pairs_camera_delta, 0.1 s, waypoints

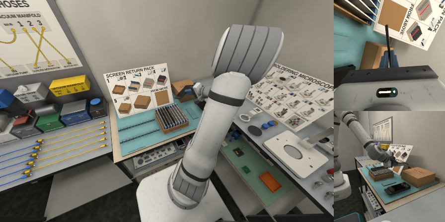R 137 -130 754, -57 -16 81, -51 -70 -50, 6. Base. Head -23 46. Camera 612, 0 -69 -72

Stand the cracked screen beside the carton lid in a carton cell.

position x=-18 y=+13 z=-18 rotation rx=-4.3 ry=+1.2 rz=-13.4 grip=-1
